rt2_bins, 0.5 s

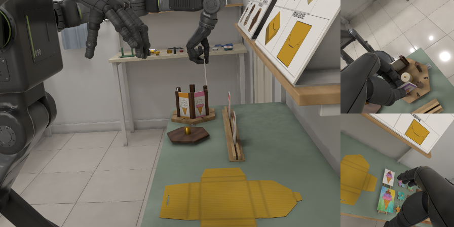R 360 -331 1162, 0 0 -100, 97 -26 0, 96, tips 15 -12 123, 21 106 124, 4 106 125, -13 107 122, -28 104 102. L 520 380 1000, 25 14 -96, 97 -10 23, 0, tips 15 -35 126, 20 -48 121, 5 -48 118, -9 -38 59, -21 -38 54. Camera 522 -1020 1259, -10 95 -31, 99 7 -9

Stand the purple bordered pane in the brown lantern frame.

0 128 128 128 128 128 128 0 128 128 128 128 128 128 128 128 128 128 128 128 128 128 128 127 129 121 129 131 128 255 128 128 128 128 128 128 128 128 128 128 128 128 128 128 128
